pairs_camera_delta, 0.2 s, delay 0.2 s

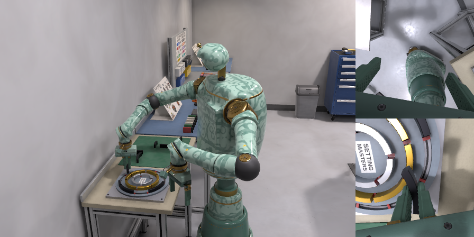R -274 264 1820, 3 93 35, -100 4 0, 12. L 8 318 1377, 3 94 35, -52 -28 81, 110. Base. Camera 1804, -3 -94 -35

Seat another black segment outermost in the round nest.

R: position x=-32 y=+25 z=-23 rotation rx=+0.3 ry=+14.1 rz=+5.8 grip=-12 | L: position x=+0 y=+0 z=+0 rotation rx=+0.1 ry=+0.0 rz=+0.0
